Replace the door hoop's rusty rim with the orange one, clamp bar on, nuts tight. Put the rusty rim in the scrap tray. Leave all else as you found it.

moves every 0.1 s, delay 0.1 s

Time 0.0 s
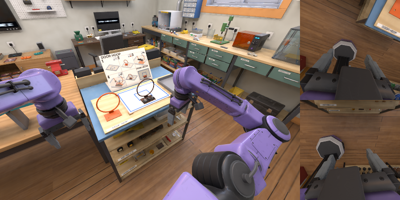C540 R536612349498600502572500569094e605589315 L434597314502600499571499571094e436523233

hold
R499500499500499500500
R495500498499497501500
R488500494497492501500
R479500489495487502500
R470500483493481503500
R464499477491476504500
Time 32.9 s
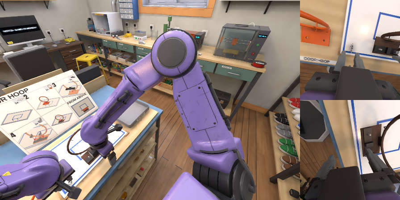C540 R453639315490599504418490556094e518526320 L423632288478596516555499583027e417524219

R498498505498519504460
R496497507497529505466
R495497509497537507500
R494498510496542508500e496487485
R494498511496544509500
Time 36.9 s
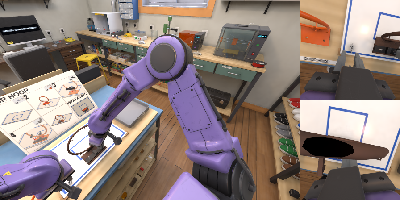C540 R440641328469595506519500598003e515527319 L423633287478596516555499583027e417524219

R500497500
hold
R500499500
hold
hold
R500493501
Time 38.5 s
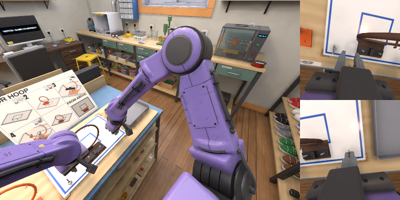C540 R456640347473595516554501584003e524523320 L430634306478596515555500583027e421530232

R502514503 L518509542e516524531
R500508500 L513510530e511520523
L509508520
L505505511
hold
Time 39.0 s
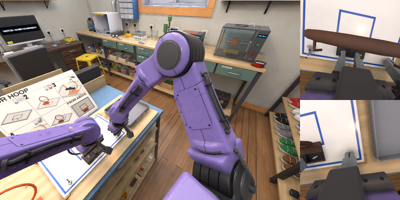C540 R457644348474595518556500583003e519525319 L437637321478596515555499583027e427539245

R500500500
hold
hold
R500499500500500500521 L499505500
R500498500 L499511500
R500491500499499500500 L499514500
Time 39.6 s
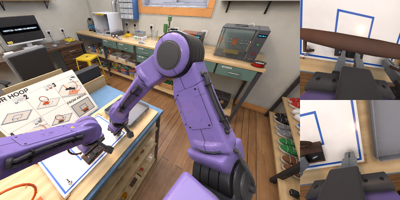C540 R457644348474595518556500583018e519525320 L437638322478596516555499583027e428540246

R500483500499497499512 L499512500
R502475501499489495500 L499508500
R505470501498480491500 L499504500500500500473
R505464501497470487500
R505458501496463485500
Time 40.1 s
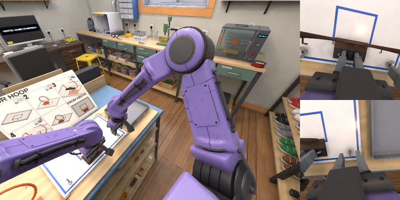C540 R458637348477596514546498589036e528524322 L437643322478596516555499583013e428542247

R503453500496458484500
R500451499497457485500
R492451497498456488500
R485453497499457492500
R482459497500462496500e493505504
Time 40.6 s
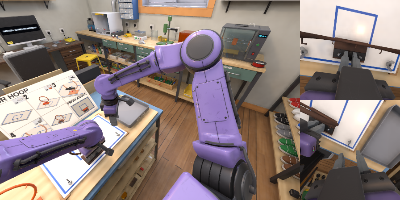C540 R459616348494600501486499599036e535527328 L437643322478596516555499583013e428542247

R483465498500469498500
R486475498500477499500
R489483497500484500500
R493491498500491500500
hold
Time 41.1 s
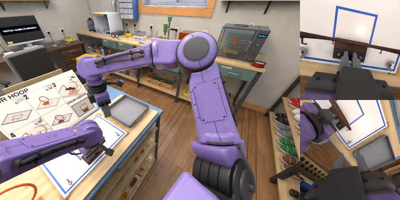C540 R453602347498600499444500583036e532529328 L437643322478596516555499583013e428542247

hold
hold
L500493500
L501486500
L502478499
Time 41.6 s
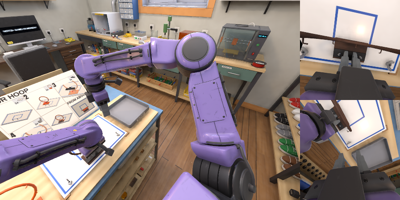C540 R452601347498600499441500581036e532529328 L437642322478596516555499583013e428542247

R499499498 L505476497e499489492
R494498494500497500500 L512483493e502489493
R486498489500493500500 L520492488e506490495
R474498480500488500500 L527499481e512488496
R463498472500483500500 L531502478e515487496
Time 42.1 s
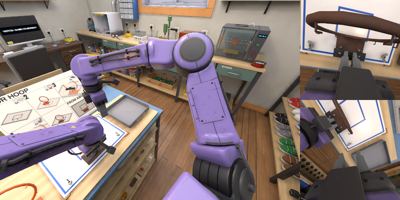C540 R449600345499600499437500578036e530529328 L442634319478596516555499583013e429537244

R457499466500480500500 L528509478e515491499
R457500464500480500500 L522516483e513497503
R463503467500485501500 L513522490e508505508
R472505472500490501500 L506524496e500512510
R482506480500495501500 L501521500e494514509
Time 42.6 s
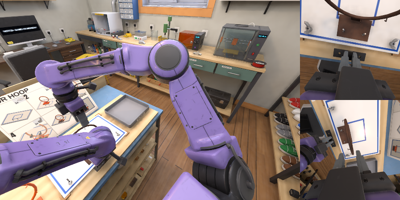C540 R432601331499600498419500559036e515532324 L452640312478596516555499583013e435534245

R488505486 L500515501e493512506
Le495507503
hold
R500500499
hold
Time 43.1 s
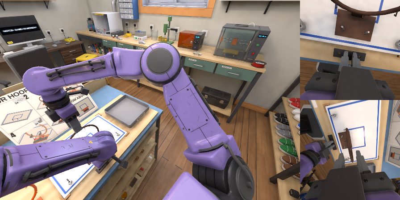C540 R428602326499600498417500556036e510533322 L452645312478596516555499583013e433539247

L500500499
R500501500 L500500499500500500517
R500507500
R500514499 L501498500
R500522499 L502491498
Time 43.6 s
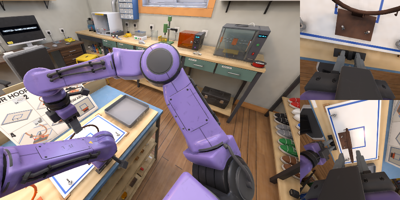C540 R428604326499600498417500556036e510533322 L452645312478596516555499583030e433539247

R499525499 L501484494500502500506
R500522499 L496477488498507499500
R501516499 L489473481497513498500
R500509499 L480467473495520498500e458486463
R500504499500500500464 L472463465493526497500e448490452
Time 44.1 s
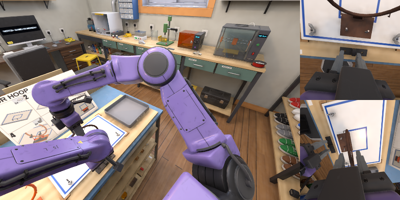C540 R428613326499600498417500556036e508535323 L450637307481597516563500577036e429534241

L469460460492530497500e445495444
R500499500 L468460458491532496500e449500440
R501495499 L468460457491533497500e455505439
R501488499 L466460457490533497500e461509439
R500481499 L466459457490533497500e469512441
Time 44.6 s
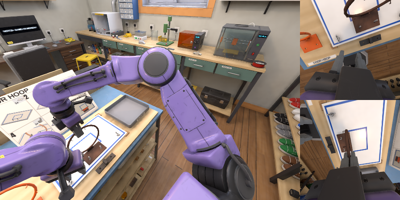C540 R428612325499600498417500556008e509535323 L436619289492599511592503540036e407532217

R499477499 L465460457491532497500e475513444
R499477499 L461462458491533497500e480516447
R499480499 L454467461492533497500e484518453
R499487499 L445474470493533498500e486521462
L439481479495531499500e488521472
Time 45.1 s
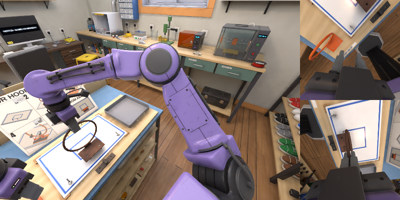C540 R428603325499600498417500556008e509533322 L419602271500600502600500491036e395538192

L439491487497528500500e489521483
L444498493498524501500e491519490
L452503496499519501500
L462505498499515501500
L475509499499509501500
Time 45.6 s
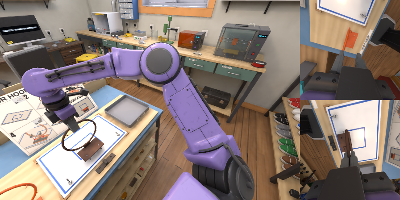C540 R428603325499600498417500556008e510532321 L394599266501600498589499454036e391547183

L487512500499505501500
L495510500
hold
hold
hold
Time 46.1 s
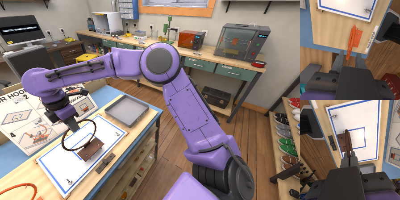C540 R428603325499600498417500556008e510532321 L389603266500600497586499448036e390550183

R504498504 L500507499501502500500
R508496510 L500514499501504500500
R516496523 L500521499
R524498534 L501523499500502500500
R532501546e528505521 L501521500
R536503553e531508523 L502517500
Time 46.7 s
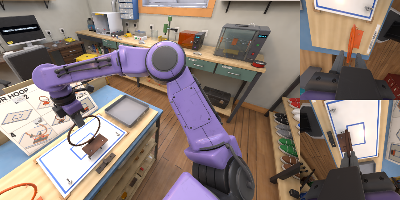C540 R432602332499600498417500556008e514532324 L389609266500600498584499445036e389552183

R537502558e529510522 L501510500
R536500559e526511520 L501505501500500500464
R535498558500500499500
R535498556
R537499556
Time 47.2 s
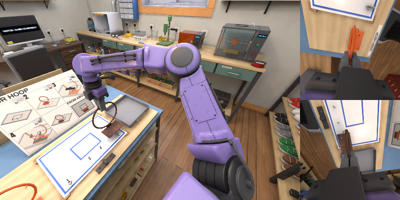C540 R448603357499600498417500556008e527536333 L389613266500600498584499445008e388554183

R536500556
R532501552
R528502545
R521506535
R516512526
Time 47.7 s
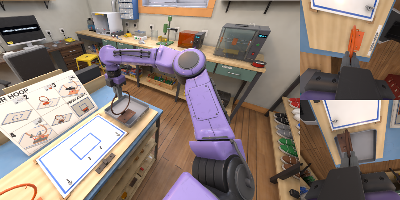C540 R462603381499600498417501556008e534541338 L389613266500600498584499445008e388554183

R509521515e503514508
R504526506
R501523501
R500516499
R500508500
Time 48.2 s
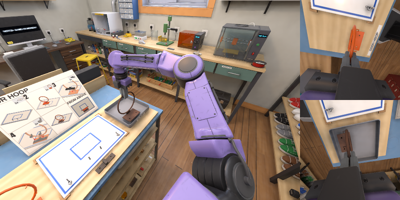C540 R467612388499600498417500556008e535547341 L389613266500600498584499445008e388554183

hold
hold
R500501500500500500528 L499494500e500500500
R500499500 L499485500e501497500
R500491500 L500473501e503492501
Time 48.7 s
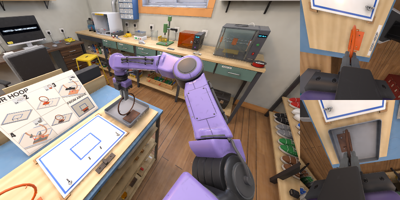C540 R467614388499600498417501556026e535547342 L389613266500600498584499445008e388554183

R501481500500501500500 L502468503
R503473498500502500500 L505472508
R506471494500504500500 L509480515
R511479483500509500500 L517489527
R517490471500517500500 L524495537
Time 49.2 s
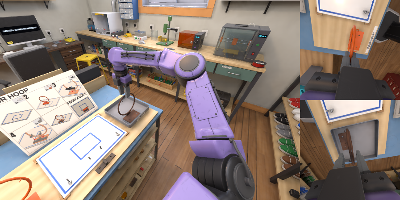C540 R468606387499600498419500558036e536544340 L390602269500600498584499445008e389549185

R521500456500526501500 L530498547e507490548
R521506444499533503491e544482487 L534499552500500500500e510493553
R511515437499537505500e538485486 L536500554e514494556
R498523436499538508500 L537501554e519495556
R486529438499539509500 L537501555e523498556
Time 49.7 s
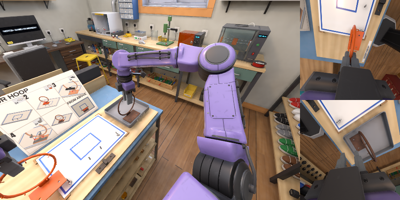C540 R475606368495600500447498585027e552536335 L403601288500600497584498445008e393545206

R479531440498539510500 L537501556e527501556
R476532441498539510500 L536501554e530504554
R475533441499539510500 L534501551501499500500e532506550
R476533440499539511500 L531500544
R478533440499538511500 L526499536
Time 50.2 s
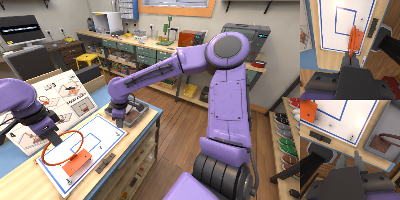C540 R466619341482598506505495600027e550527328 L418602312500600497584498445008e405545230

R478533443499535510500 L518500526
R479533448499530509500 L512501518
R479533456499520506500 L506502511500500499500
R480531466499512504500 L503502506
R484525477 L502501503500500500500
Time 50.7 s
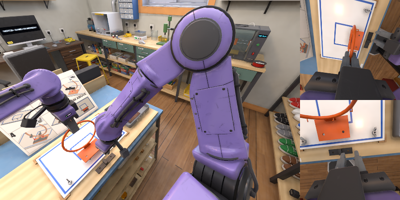C540 R456633318475595517553499585027e523515306 L427602324500600497584498446008e415548242

R489519485
R494510492
hold
hold
hold
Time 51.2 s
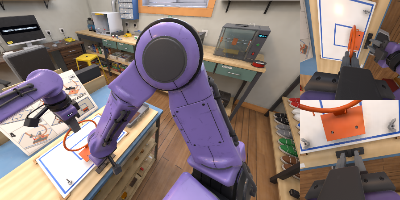C540 R451641311474595517556500583027e511517298 L427603325500600497584498446008e416548243

hold
L500500500
L499502500
L499503500
L500503500
L500503500
L501503500
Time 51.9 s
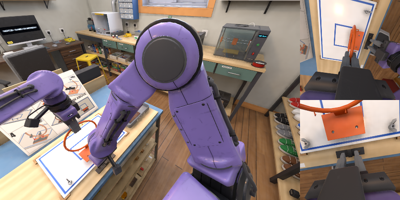C540 R451641311474595517556500583027e511517298 L427604325500600497584498446008e416548243

L500503500
L500504500
L500505500
L500506500
L500506500
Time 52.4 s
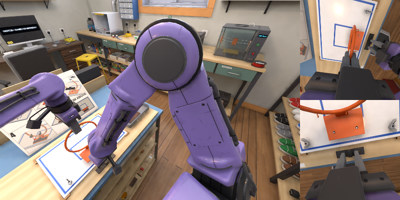C540 R451641311474595517556500583027e511517298 L427606325500600497584498446008e415549243

L500506500
L500506500
L500506500
L500506500
L500506500e496506500
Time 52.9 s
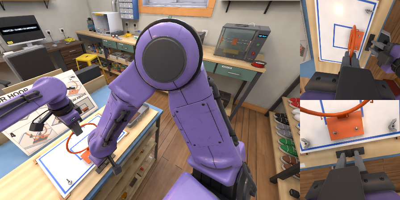C540 R451641311474595517556500583027e511517298 L427609326500600497584498446008e415550243

L500504500e497505500
hold
hold
hold
R499506500 L501500499500500500528
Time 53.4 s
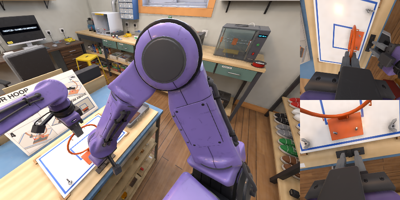C540 R451641311474595517556500583027e511517298 L427611326500600497584498446008e414552244

R498512500 L501498499
R498515500 L500489499
R499514500 L500479499
R500509499 L501472496500499500500
R501504499500500500473 L502470491500496500500
